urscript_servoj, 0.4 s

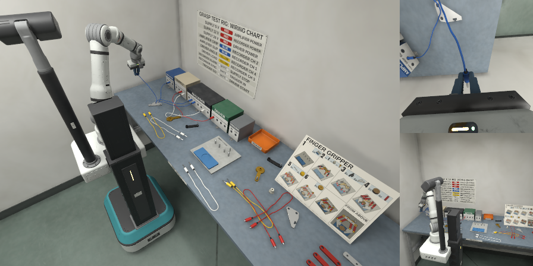R joints 47 17 109 22 43 -65, 459 -348 242, 34 1 -94, -6 100 0, 12. Torso joints 519. Base. Camera -1013 105 1015, 60 -42 -68, -56 -83 1
servoj([0.8265, 0.3041, 1.8965, 0.3860, 0.7522, -1.1425])
rq_move(226)
set_torso([0.519])
set_base([0.000, 0.000, 0.0000])

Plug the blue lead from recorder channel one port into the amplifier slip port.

servoj([0.8706, 0.2871, 1.6430, 0.2147, 0.9182, -0.6487])
rq_move(255)
